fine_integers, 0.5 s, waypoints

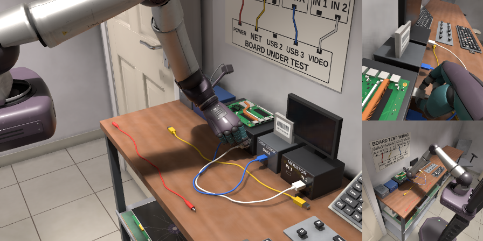R 624 -76 40, 42 -9 -90, -9 -99 5, 5, tips 13 34 123, 15 62 125, 7 45 63, -10 43 55, -22 42 50. Base. Camera 45 -872 637, 39 79 -47, 88 -47 -5
62361,-7644,4037,29944,-1232,6719,469,1325,3410,12260,1536,6233,12452,657,4524,6262,-1018,4293,5525,-2197,4190,5027,0,0,0

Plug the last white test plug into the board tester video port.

61761,-7780,4027,30095,-140,6952,0,2137,6077,11078,2141,3201,11035,653,4528,6281,-1066,4257,5549,-2156,4190,5038,29,1,5
